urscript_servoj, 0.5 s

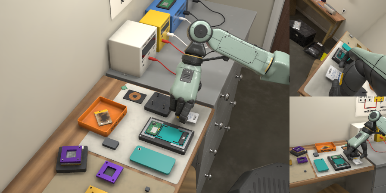R joints 6 7 102 38 -102 -73, 508 78 20, 0 0 -100, 21 98 0, 28, tips 22 24 129, 22 88 130, 8 53 90, -13 48 80. Torso joints 655. Base. Camera 495 897 835, 13 -73 -68, -98 -18 0
servoj([0.1104, 0.1309, 1.7849, 0.6627, -1.7867, -1.2775])
rq_move(193)
set_thumb([0.022, 0.024, 0.129])
set_index([0.022, 0.088, 0.130])
set_middle([0.008, 0.053, 0.090])
set_ring([-0.013, 0.048, 0.080])
set_torso([0.655])
set_base([0.000, 0.000, 0.0000])

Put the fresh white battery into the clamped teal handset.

servoj([0.1086, 0.1232, 1.7791, 0.6540, -1.7687, -1.2922])
rq_move(190)
set_thumb([0.022, 0.023, 0.129])
set_index([0.021, 0.089, 0.130])
set_middle([0.008, 0.053, 0.089])
set_ring([-0.013, 0.048, 0.079])
